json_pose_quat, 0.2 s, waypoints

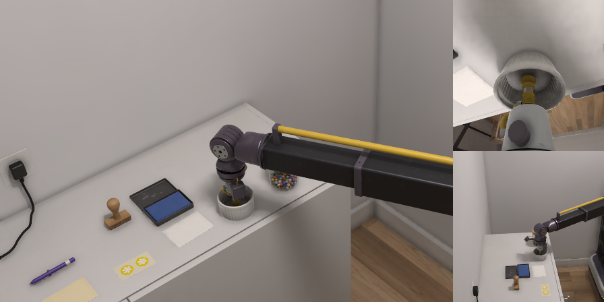R 450 -775 15, 0 0 -100, -98 21 0, 40. Camera 1089 321 1146, -40 -69 -60, -82 57 -11
{"arm": {"position": [0.450, -0.775, 0.015], "rotation": [0.001, -0.627, 0.779, 0.000], "gripper": 0.040}}

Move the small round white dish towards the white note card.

{"arm": {"position": [0.450, -0.775, 0.047], "rotation": [0.001, -0.627, 0.779, -0.001]}}
